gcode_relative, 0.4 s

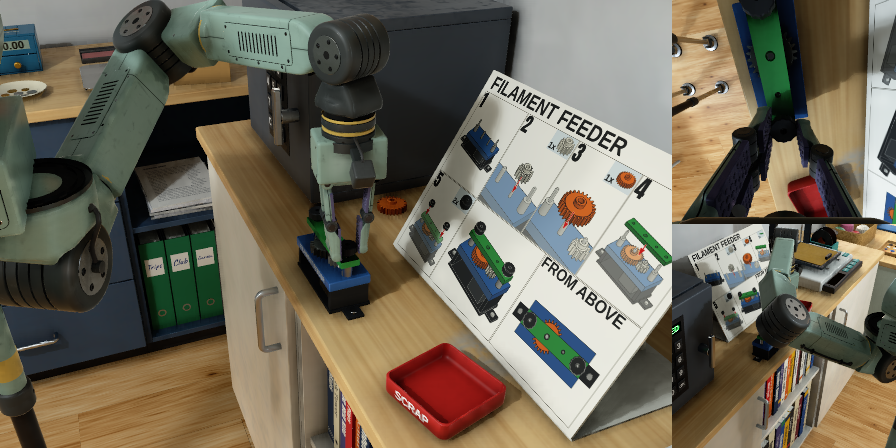R 584 -42 965, 0 -1 -100, 99 -12 0, 24. Base. Camera 343 -724 1405, 27 82 -50, 95 -31 0

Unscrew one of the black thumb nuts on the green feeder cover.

G91 G1 X0.0 Y0.0 Z0.0 A0.0 B0.0 C0.0 S37.9
